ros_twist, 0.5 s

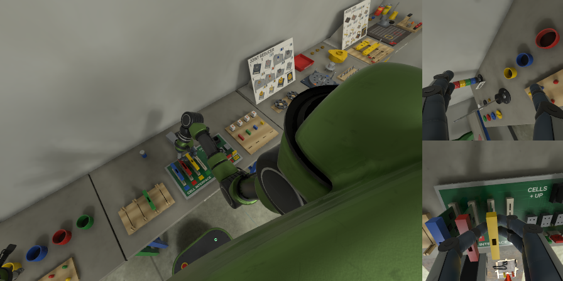R 502 -212 92, -12 -3 -99, 1 -100 3, 10, tips 0 -14 143, 12 13 146, -12 13 146. L 473 511 248, 63 47 -62, -50 -37 -78, 126, tips 0 75 145, 12 -74 147, -12 -74 147. Base. Head -37 57. Camera 89 -42 926, 43 -33 -84, -60 -80 0

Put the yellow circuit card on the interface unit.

right_twist: {linear: {x: 0.000, y: -0.001, z: 0.002}, angular: {x: 0.00, y: 0.00, z: 0.00}}
right_gripper: {position: 0.019}
right_thumb: {thumb_x: 0.000, thumb_y: -0.059, thumb_z: 0.027}
right_index: {index_x: 0.000, index_y: 0.054, index_z: 0.021}
right_middle: {middle_x: 0.000, middle_y: 0.055, middle_z: 0.023}
left_twist: {linear: {x: 0.000, y: 0.000, z: 0.000}, angular: {x: 0.00, y: 0.00, z: 0.00}}
left_gripper: {position: 0.126}
left_thumb: {thumb_x: 0.000, thumb_y: 0.000, thumb_z: 0.000}
left_index: {index_x: 0.000, index_y: 0.000, index_z: 0.000}
left_middle: {middle_x: 0.000, middle_y: 0.000, middle_z: 0.000}
cmd_vel: {linear: {x: 0.000, y: 0.000}, angular: {z: 0.000}}
head: {pan: 0.00, tilt: 0.00}
